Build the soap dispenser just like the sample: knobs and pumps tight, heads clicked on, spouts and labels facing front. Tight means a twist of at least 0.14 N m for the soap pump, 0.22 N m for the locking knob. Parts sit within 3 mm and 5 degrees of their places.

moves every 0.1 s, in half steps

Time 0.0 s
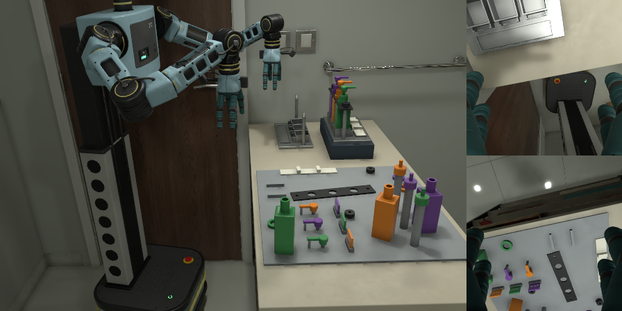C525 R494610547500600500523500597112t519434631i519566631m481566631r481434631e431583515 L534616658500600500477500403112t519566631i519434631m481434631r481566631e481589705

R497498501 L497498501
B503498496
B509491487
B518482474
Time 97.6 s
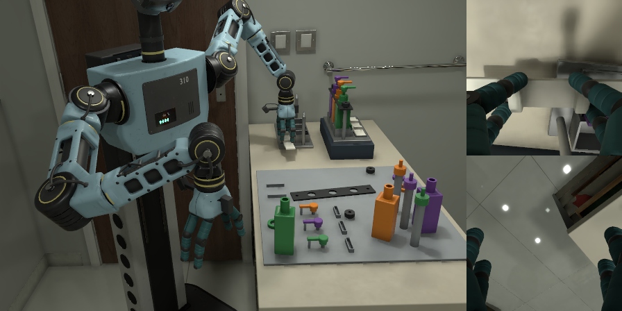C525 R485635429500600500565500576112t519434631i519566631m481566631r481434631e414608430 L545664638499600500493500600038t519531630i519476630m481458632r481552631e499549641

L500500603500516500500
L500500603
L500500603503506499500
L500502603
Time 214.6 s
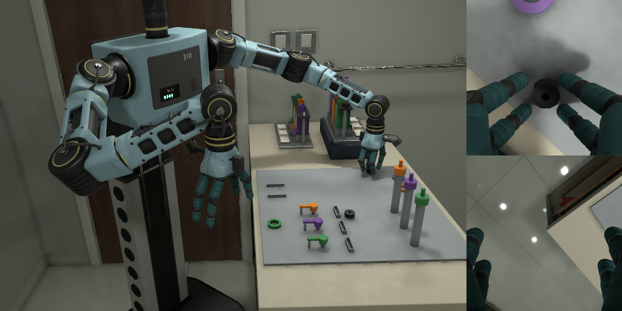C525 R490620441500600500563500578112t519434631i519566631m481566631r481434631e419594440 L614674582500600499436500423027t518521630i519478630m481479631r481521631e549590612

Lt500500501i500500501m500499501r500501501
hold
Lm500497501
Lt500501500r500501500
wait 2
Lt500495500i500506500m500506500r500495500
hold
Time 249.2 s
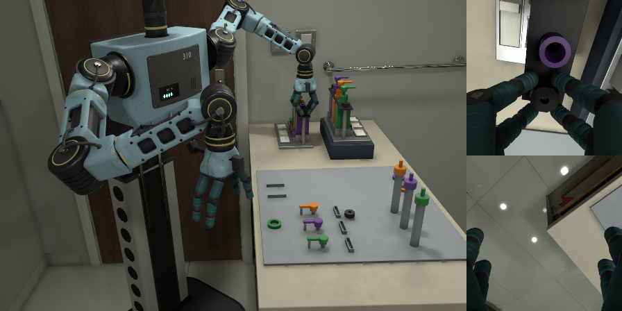C525 R490620441500600500563500578112t519434631i519566631m481566631r481434631e420594440 L564642646500600501599500513014t519515631i519485631m481485631r481515631e499550660

Lt500502500i500497500m500497500r500502500
Li500499500
L498496499t500499500i500501500m500501500
L498492499r500499500
L498486499m500501500
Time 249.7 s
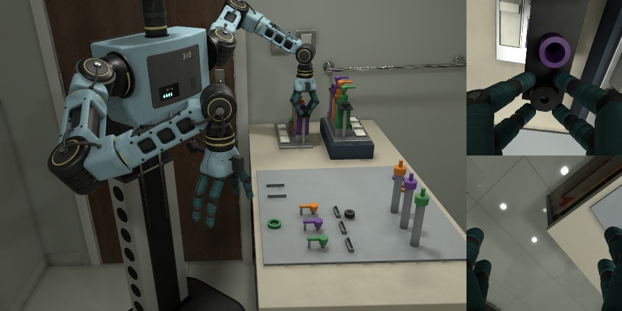C525 R490620441500600500563500578112t519434631i519566631m481566631r481434631e420594440 L564642646500600501599500513016t519516631i519484631m481484631r481516631e499550660

L497482501
L497484501500490500500
L497490501500472500500
L498496499500446500500
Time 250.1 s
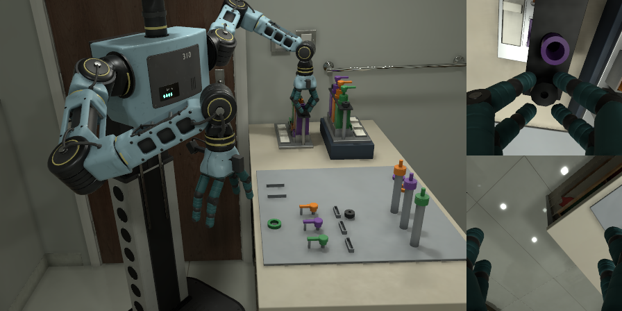C525 R490620441500600500563500578112t519434631i519566631m481566631r481434631e420594440 L564640646500600501599500516015t519516631i519484631m481484631r481515631e498549660

L498498499500422500500
L498498499500400500500
L496498499501382498500
L496498499501370498500
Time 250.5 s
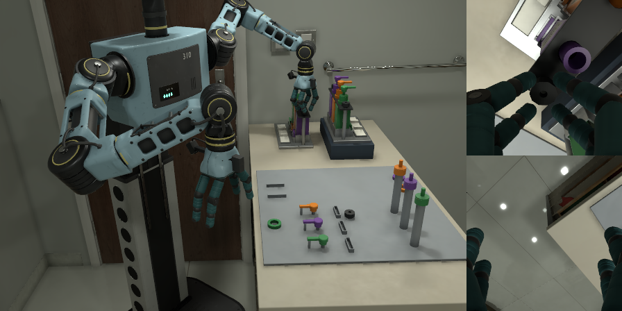C525 R490620441500600500563500578112t519434631i519566631m481566631r481434631e420594440 L564639646500600501576500565015t519516631i519485631m481484631r481515631e499548660

L496498500501362498500
L497498501500360500500
L497498501500360500500e506492496
L498498499500360500500
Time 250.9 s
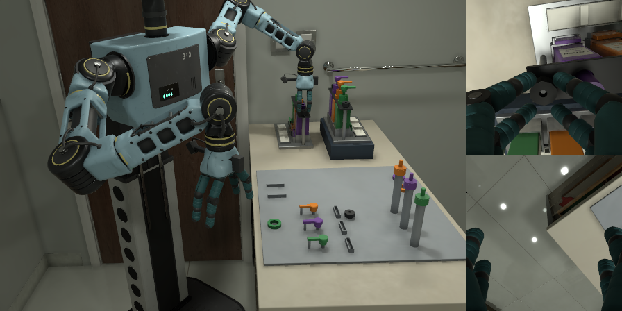C525 R490620441500600500563500578112t519434631i519566631m481566631r481434631e420594440 L564639646499600501505499600015t519516631i519485631m481484631r481515631e500545658

L496500499501360498500
L496500499501360498500
L498498499501360498500
L498498499498360499500
